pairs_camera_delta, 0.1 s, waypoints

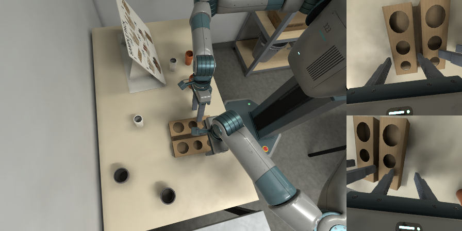R 112 -9 819, 0 66 75, -20 -74 64, 63. L 143 121 751, -7 37 93, -19 -92 35, 82. Camera 779, 6 -39 -92

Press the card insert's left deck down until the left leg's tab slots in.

R: position x=+0 y=+1 z=+2 rotation rx=+0.2 ry=-0.1 rz=+0.3 grip=-1 | L: position x=-1 y=+6 z=+13 rotation rx=+0.7 ry=-0.1 rz=+0.0
